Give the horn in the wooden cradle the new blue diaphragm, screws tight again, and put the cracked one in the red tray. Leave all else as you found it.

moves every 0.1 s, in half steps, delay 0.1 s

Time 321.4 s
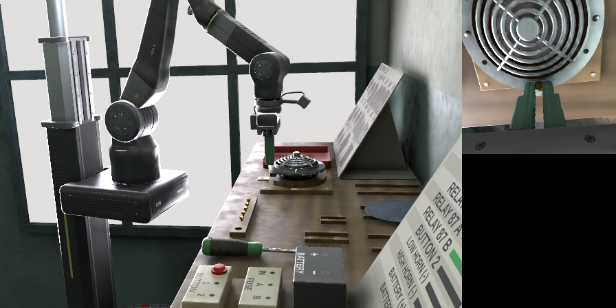C513 R521581562500600500483500402008e466460602

R499484502
R497490501
R497496501
hold
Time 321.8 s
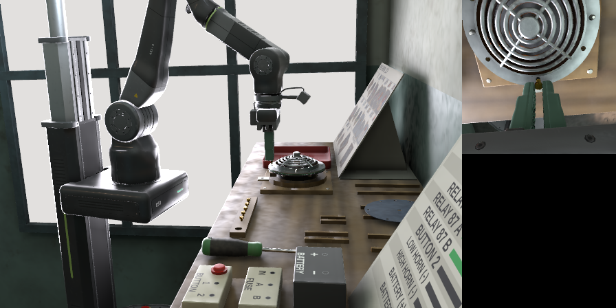C513 R521579562500600500483500402008e464460603

hold
R499484502
R495472497
R482474466
R470488431500498500500
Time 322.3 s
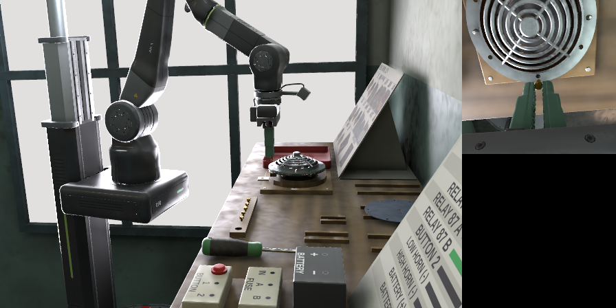C513 R520575561500600500483500401008e461459603

R463508409
R460522404
R462532408497500501500
R463536416
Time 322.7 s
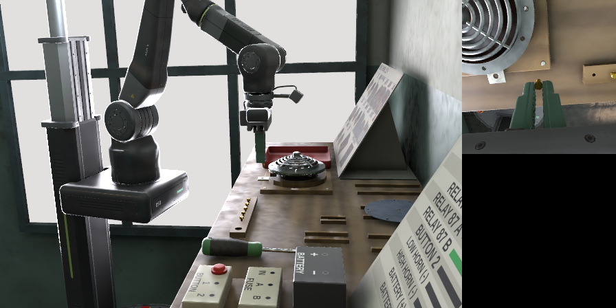C513 R512578541500600501484501401008e464462592

R470532431
R476526447
R487520474
R495512494
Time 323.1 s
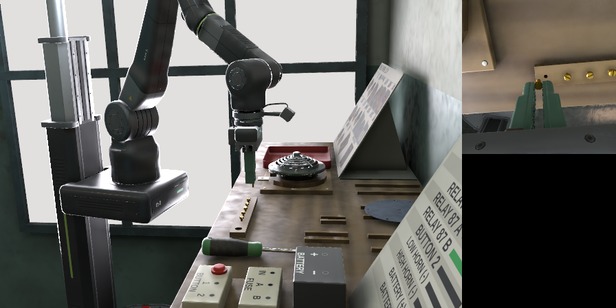C513 R506585527500600500484500401008e466466583

R498504503
hold
hold
hold
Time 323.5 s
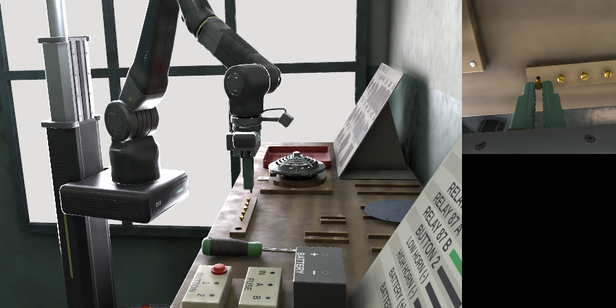C513 R506586527500600500484500401008e466466583

R497504505
R494508505
R495510504
R496508502
R499504502
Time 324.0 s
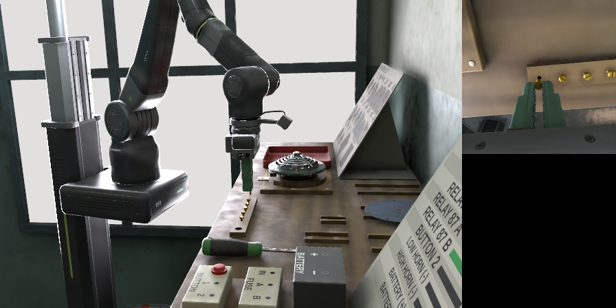C513 R506588527500600500484500401008e467466583

R499502502
R499502502
R499502502
R499502502
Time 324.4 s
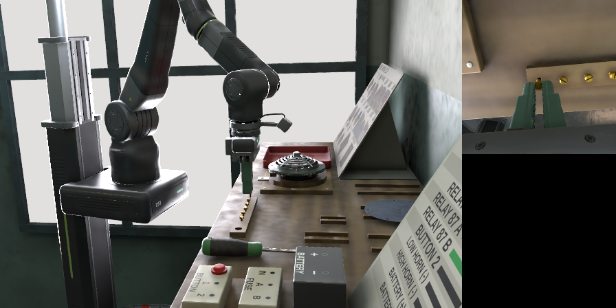C513 R506589527500600500484500401008e467467582

R498502503
R497502501
hold
R499500502
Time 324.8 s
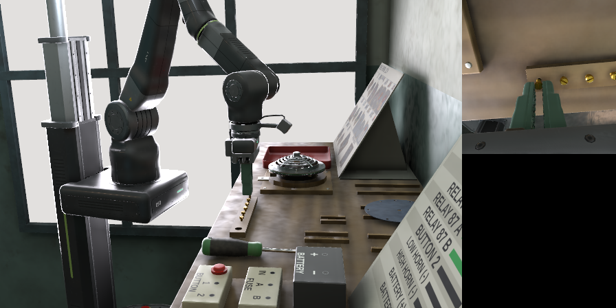C513 R505590527500600500484500401008e468467582

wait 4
R499500502
hold
R499500502
hold
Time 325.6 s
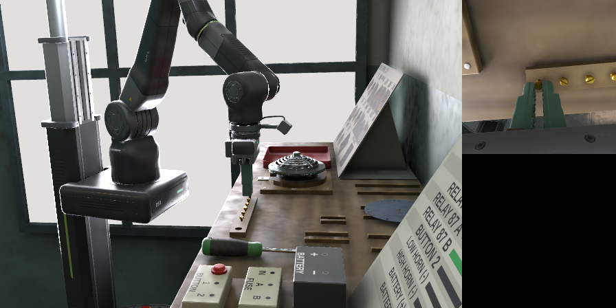C513 R505590527500600500484500401008e468467582

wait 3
R501500503
R501502503500498500514
R499502502500498500511
hold
hold
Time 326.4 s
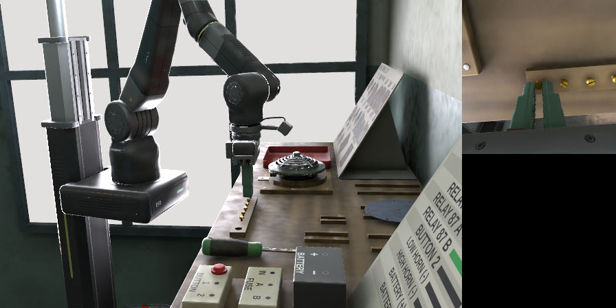C513 R506591527500600500485500401018e468467582

hold
hold
hold
hold
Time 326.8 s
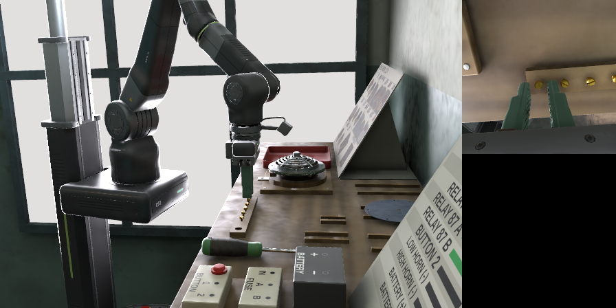C513 R506591527500600500485500401019e468467582

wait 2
R499488502
R502472504500500500513
R516454519
R533442537
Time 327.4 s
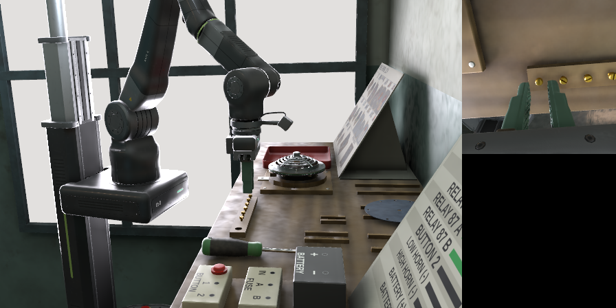C513 R507585528500600500485500401019e466465585

R548444553
R559450563
R566460570
R568470574
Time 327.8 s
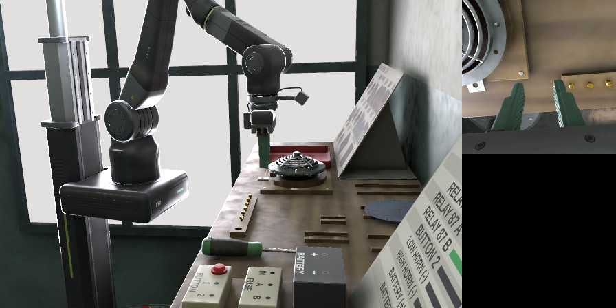C513 R520574542500600499484499401032e466462594

R571476573
R568478571
R555484558
R541490543
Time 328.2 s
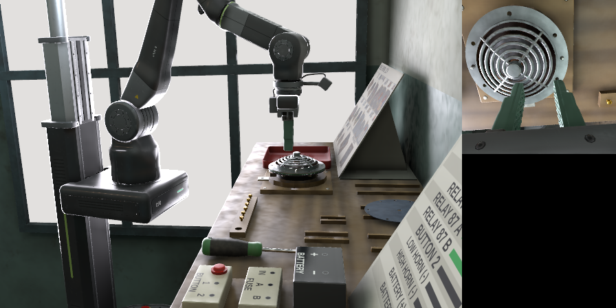C513 R534570557499600499484499401032e470462601

R520500524
R503508509
hold
hold
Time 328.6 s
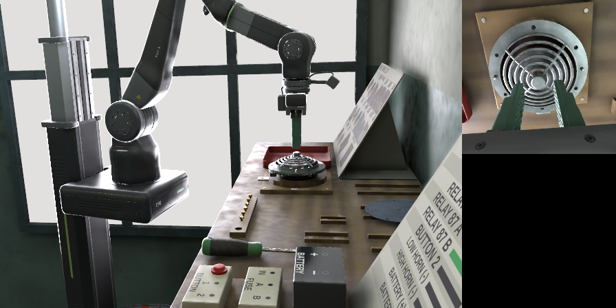C513 R537571560500600500485500401032e471463602

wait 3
R498500499
hold
hold
R497498501
hold
R497500501
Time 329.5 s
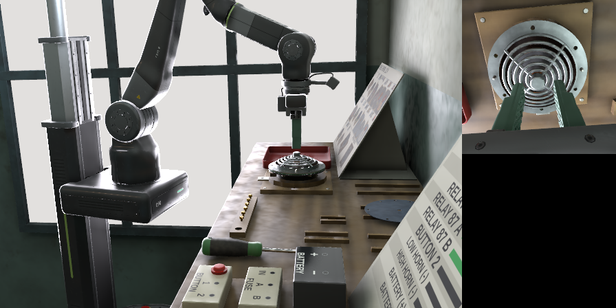C513 R537571559500600500485500401032e471463602

R498514503
R499526504500498500500
R499526504
R499518502500500500478
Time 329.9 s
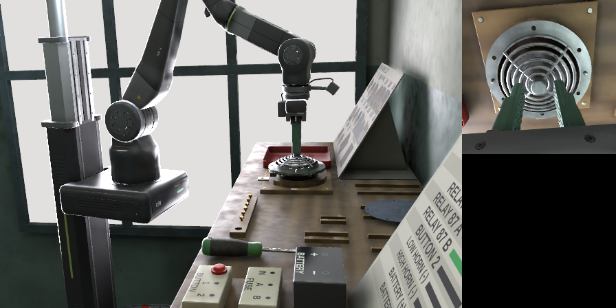C513 R537575560500600500485500401032e473464601

R497508501
R497502501
hold
hold
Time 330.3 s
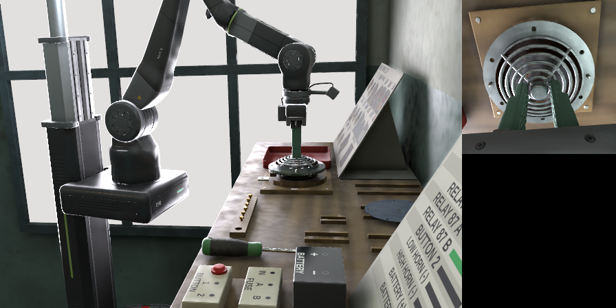C513 R537577560500600500485500401017e474464601

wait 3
R499486502
R502470501
R516458494
R539458483
